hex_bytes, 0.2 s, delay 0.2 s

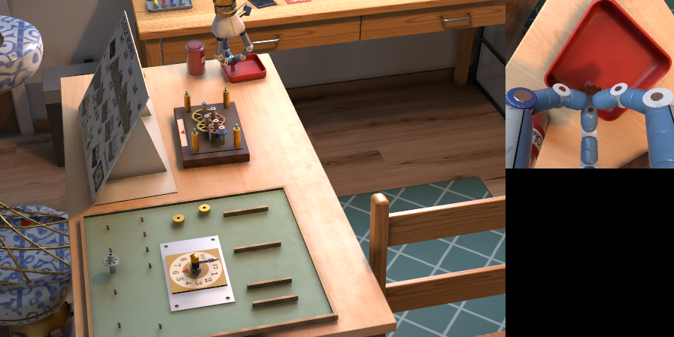R -76 1143 2052, 7 100 1, 40 -2 -91, 7, tips 0 -11 131, 10 6 132, -10 5 132. Base. Camera 1183, -1 59 80, 100 2 0

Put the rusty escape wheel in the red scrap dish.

800800800800800800FFF800800800800800800800800800800800800
